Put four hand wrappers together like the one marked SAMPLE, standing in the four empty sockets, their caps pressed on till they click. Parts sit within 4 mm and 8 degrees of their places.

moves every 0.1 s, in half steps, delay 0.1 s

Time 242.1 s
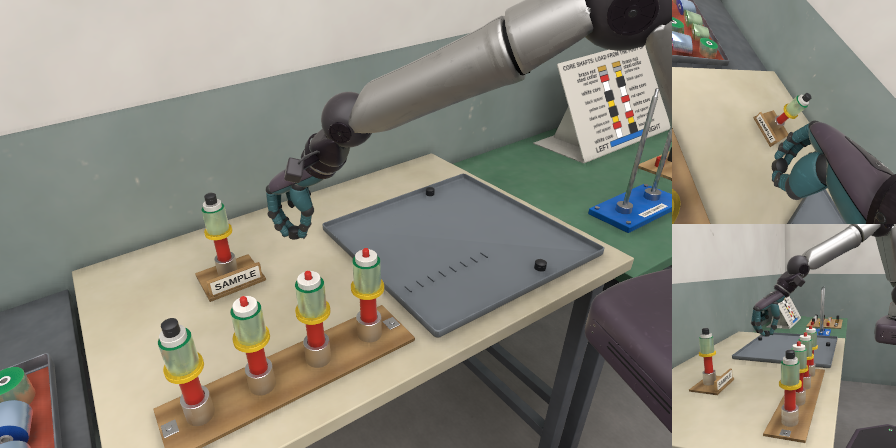C532 R473610428500600500414500550014t515531624i524560625m506560625r490542556l478542551e572520385

R461432369500458500500
R461432367499460502500
R463438368499460502500
R467444369499462502500
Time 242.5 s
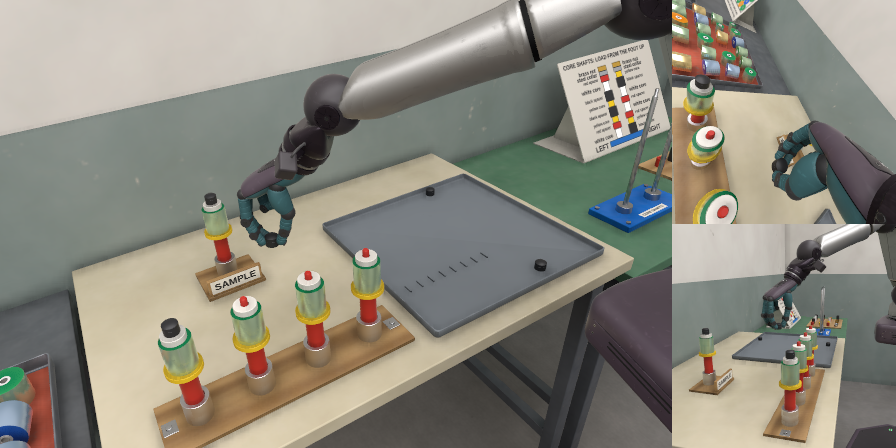C532 R467600408500600501405500530014t515531624i523560625m507560625r490543556l478542551e575518383

R470454380500466500500
R475474400498472499500
R480496422498478499500
R487514449498486499500
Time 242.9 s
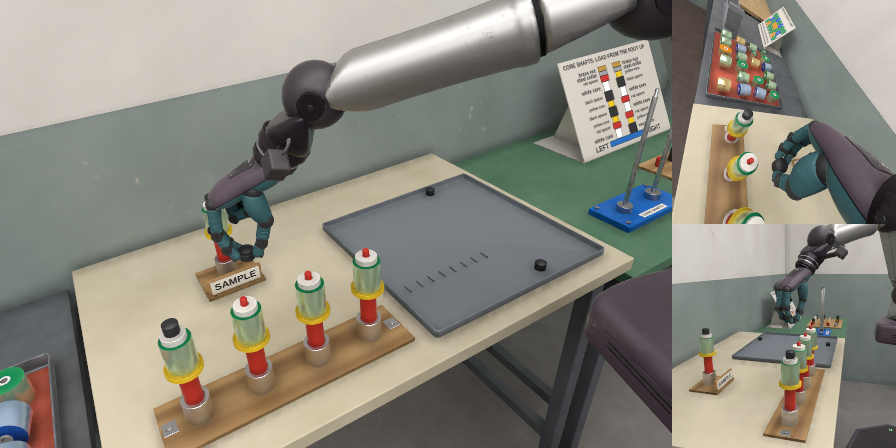C532 R462593389500600501401500511014t515531624i523560625m507560625r490543556l478542551e575518380

R495522474
R499522489
R503516497
hold
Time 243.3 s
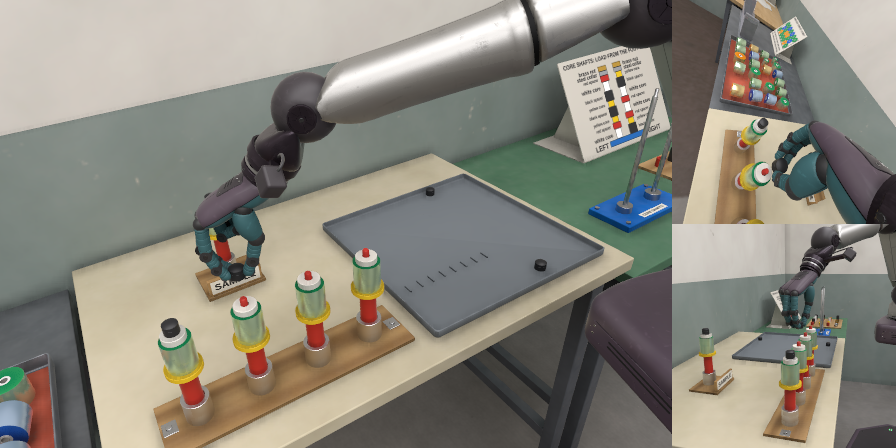C532 R460595383500600500400500505014t515531624i523560625m507560625r490543556l478542551e573519380

R504504501
R504502501
hold
hold
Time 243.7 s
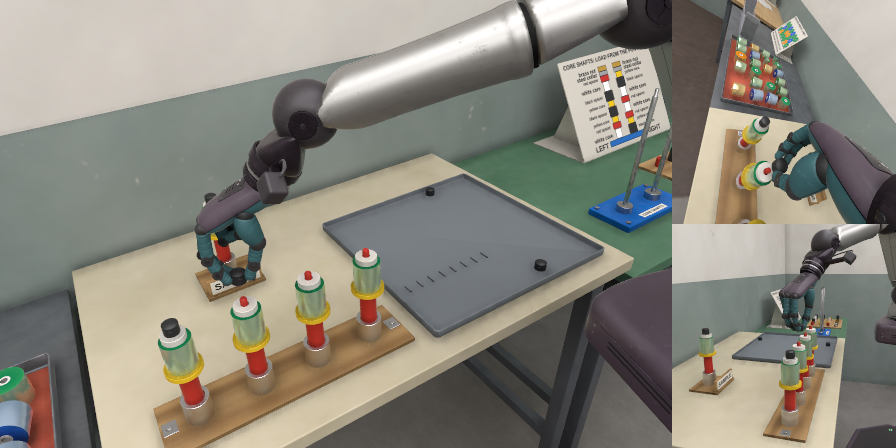C532 R460597383500600500400500505014t515531624i523560625m507560625r490543556l478542551e573519380

hold
R502506499502500499500
R502514499503500497500
R501528498505500495500
R501534498504500493500
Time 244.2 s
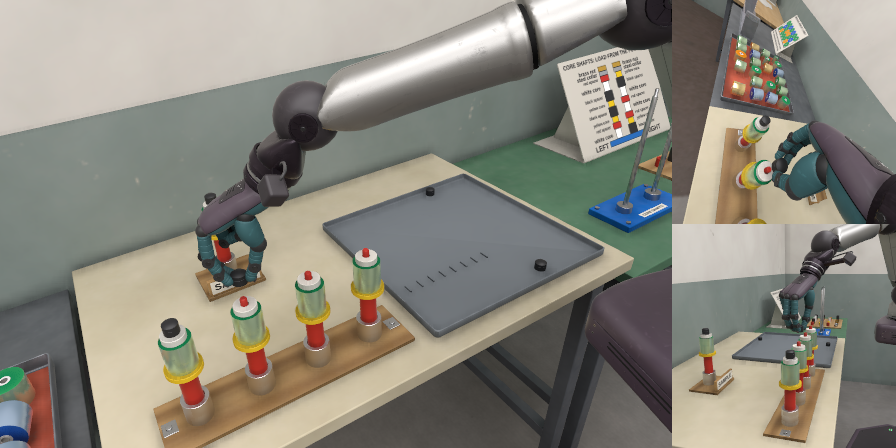C532 R460598383501600501400501505014t515531624i523560625m507560625r490543556l478542551e572520380

R501534498
R500526500
R502518501
R502514501
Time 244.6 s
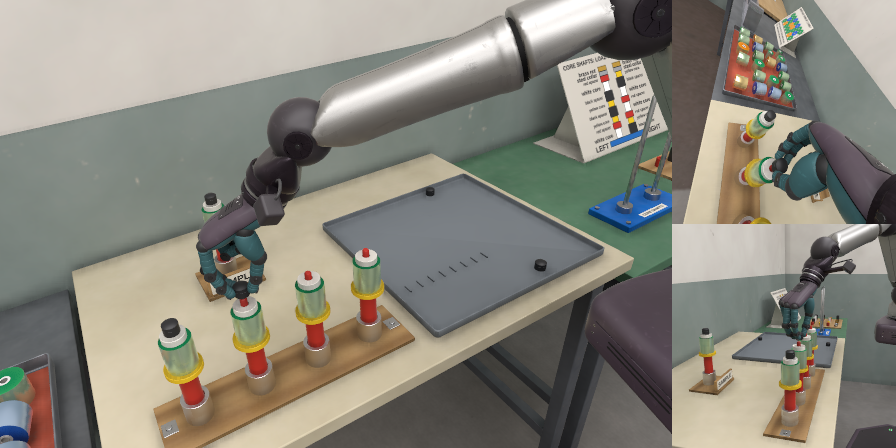C532 R460603383504600502400504505014t515531624i523560625m507560625r490543556l478542551e570522379

R502512499
R502508499
Rt502517495
hold
